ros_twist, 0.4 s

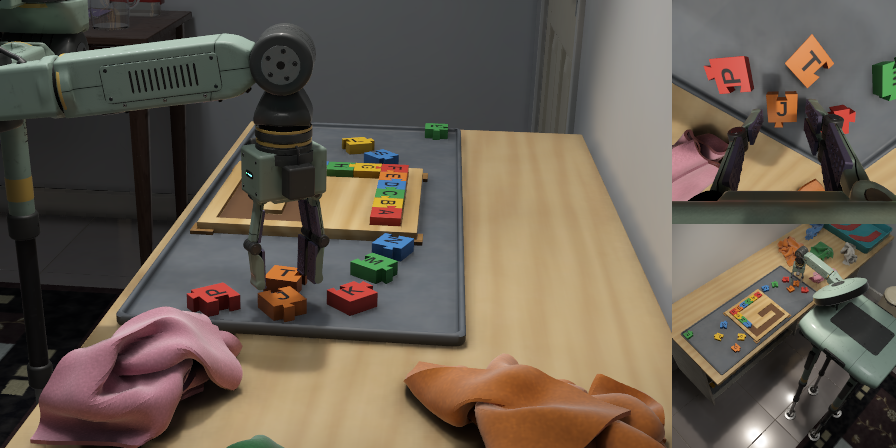R 643 -359 60, 0 1 -100, 82 58 0, 54. Base. Camera 826 -1457 517, -11 93 -34, 99 12 1

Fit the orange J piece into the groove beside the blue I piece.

twist: {linear: {x: -0.001, y: -0.005, z: -0.008}, angular: {x: 0.00, y: 0.00, z: 0.02}}
gripper: {position: 0.054}
cmd_vel: {linear: {x: 0.000, y: 0.000}, angular: {z: 0.000}}
